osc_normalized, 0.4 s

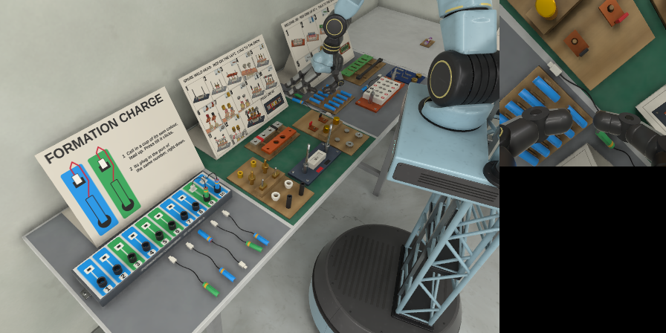R 465 -307 87, 8 4 -100, 88 47 8, 21, tips 0 -23 157, 30 124 157, 0 21 160, -30 123 159. Base. Camera 245 956 915, 27 -66 -70, -92 -38 1

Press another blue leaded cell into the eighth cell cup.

[0.131, -0.034, -0.051, -0.042, 0.026, 0.426, 0.73, 0.000, 0.000, 0.000, 0.000, 0.000, 0.000, 0.000, 0.000, 0.000, 0.000, 0.000, 0.000, 0.000, 0.000, 0.000]
